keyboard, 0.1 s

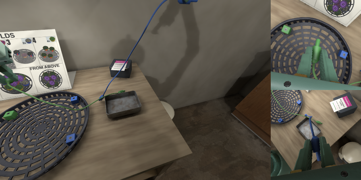R 126 -3 343, -60 78 16, 26 0 97, 16. L -395 191 267, -21 92 33, 85 0 53, 16. Base. Head 5 42. Camera 386, 0 67 74, 100 0 0

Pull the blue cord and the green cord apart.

R> a5 r15 s11 q1 x15 L> x15
